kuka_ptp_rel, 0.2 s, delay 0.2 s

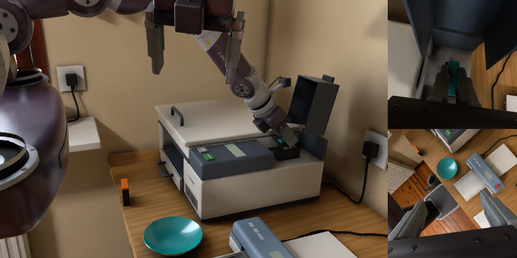R joints -4 -1 -1 135 33 43 100, 335 -85 462, 11 39 -92, 87 -48 -10, 94. L joints 2 69 14 58 135 2 43, 709 209 182, 64 0 -77, 0 -100 0, 17. Torso joints 844. Camera 169 -567 567, 30 88 -36, 95 -33 0

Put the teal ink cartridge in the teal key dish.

L: PTP_REL {A1 0.05, A2 1.08, A3 -10.24, A4 8.99, A5 -3.81, A6 -0.08, A7 3.78}
L: GRIP(0.2)
